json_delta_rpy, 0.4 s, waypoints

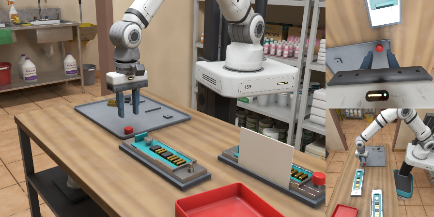R 322 -541 958, 0 0 -100, 26 -97 0, 37. Base. Camera 1273 -756 1316, -89 30 -34, 32 95 0

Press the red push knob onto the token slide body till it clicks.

{"arm": {"position": {"x": -10.4, "y": -1.6, "z": -14.4}, "rotation": {"roll": 0.0, "pitch": 0.0, "yaw": 4.1}}}
